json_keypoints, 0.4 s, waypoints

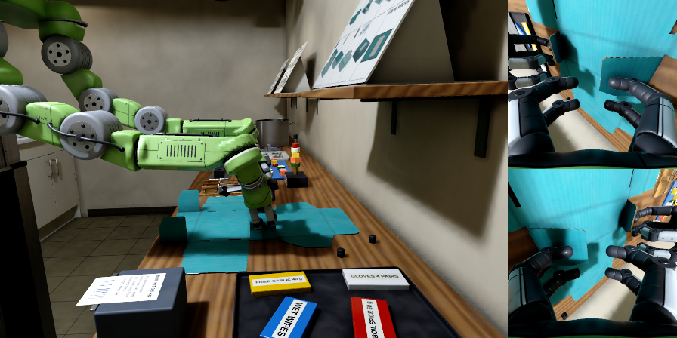R 684 -56 62, 24 65 -72, 0 74 67, 43, tips 18 -33 132, 18 26 130, -18 26 130, -18 -26 131. L 686 65 63, 24 -65 -72, 0 74 -67, 39, tips 18 29 130, 18 -26 129, -18 -26 129, -18 26 129. Base. Camera 650 -911 361, 0 98 -21, 100 -1 -3
{"right": {"points": [654.8, -134.4, 148.0, 684.2, -79.4, 40.8, 684.0, -33.0, 82.8], "thumb": [18.4, -32.7, 131.6], "index": [18.4, 25.8, 130.5], "middle": [-18.4, 26.2, 130.4], "ring": [-18.4, -26.2, 130.8]}, "left": {"points": [658.0, 143.6, 149.7, 686.5, 86.9, 43.7, 686.3, 43.4, 83.2], "thumb": [18.4, 28.6, 130.4], "index": [18.4, -26.1, 129.3], "middle": [-18.4, -25.9, 129.3], "ring": [-18.4, 25.8, 129.4]}, "base": [0.0, 0.0, 0.000]}

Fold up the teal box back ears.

{"right": {"points": [655.2, -121.9, 120.4, 684.7, -53.3, 24.5, 684.5, -26.4, 51.3], "thumb": [18.4, -20.1, 127.4], "index": [18.4, 8.7, 124.5], "middle": [-18.4, 10.1, 124.5], "ring": [-18.4, -9.0, 124.9]}, "left": {"points": [658.5, 130.1, 123.2, 687.2, 62.3, 26.3, 687.0, 34.0, 54.4], "thumb": [18.4, 19.3, 128.1], "index": [18.4, -15.1, 126.3], "middle": [-18.4, -14.9, 126.3], "ring": [-18.4, 14.9, 126.5]}, "base": [0.1, -0.4, 0.001]}
